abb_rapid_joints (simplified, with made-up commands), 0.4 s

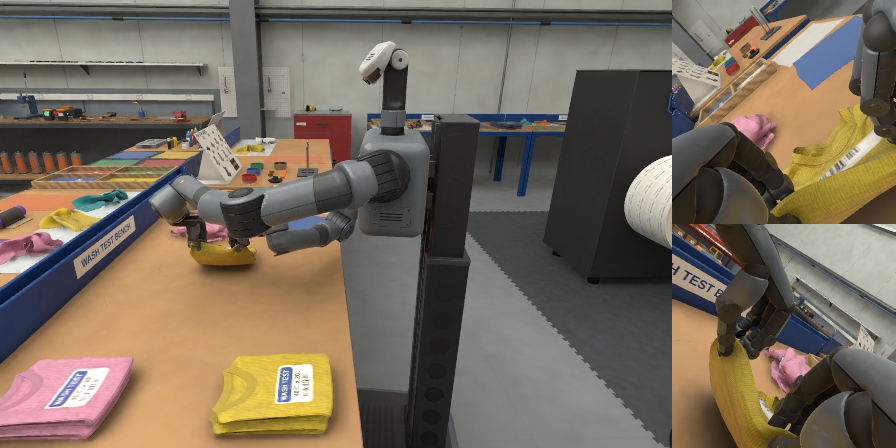R joints 25 -1 -58 93 -43 -115 86, 499 3 99, 31 -27 -91, 68 -60 41, 1, tips 18 42 121, 25 60 124, 6 60 125, -13 55 121. L joints 69 42 -66 79 112 -54 -49, 623 6 99, 1 -14 -99, -5 99 -14, 3, tips 18 -41 121, 25 -60 125, 6 -60 124, -13 -54 121. Torso joints 650. Base. Camera 78 1122 606, 10 -93 -35, -99 -11 1
T_ROB_R: MoveAbsJ [25.5,-1.2,-57.7,93.1,-43.3,-115.0,85.9], v10, fine, tool0;
T_ROB_R: g_MoveTo 0.9;
T_ROB_R: Set_thumb [17.8,42.5,120.8];
T_ROB_R: Set_index [24.7,60.1,124.5];
T_ROB_R: Set_middle [5.6,59.8,124.7];
T_ROB_R: Set_ring [-13.2,54.7,121.5];
T_ROB_L: MoveAbsJ [68.8,42.1,-65.6,79.1,111.8,-54.1,-49.4], v10, fine, tool0;
T_ROB_L: g_MoveTo 2.9;
T_ROB_L: Set_thumb [17.9,-40.5,121.5];
T_ROB_L: Set_index [24.7,-60.2,124.8];
T_ROB_L: Set_middle [5.6,-59.7,124.3];
T_ROB_L: Set_ring [-13.2,-54.0,121.2];
Set_torso [649.9];
Set_base [0.0,0.0,0.0];

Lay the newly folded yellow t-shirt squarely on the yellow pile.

T_ROB_R: MoveAbsJ [25.4,0.7,-55.7,98.8,-48.8,-115.3,79.1], v150, fine, tool0;
T_ROB_R: g_MoveTo 0.5;
T_ROB_R: Set_thumb [20.8,66.0,108.9];
T_ROB_R: Set_index [22.7,40.8,116.3];
T_ROB_R: Set_middle [5.6,50.6,120.0];
T_ROB_R: Set_ring [-13.5,53.9,120.5];
T_ROB_L: MoveAbsJ [72.9,41.4,-65.5,80.1,111.3,-54.7,-43.9], v150, fine, tool0;
T_ROB_L: g_MoveTo 0.2;
T_ROB_L: Set_thumb [20.9,-66.2,108.8];
T_ROB_L: Set_index [22.7,-40.5,116.7];
T_ROB_L: Set_middle [5.6,-50.5,120.0];
T_ROB_L: Set_ring [-13.3,-54.0,121.1];
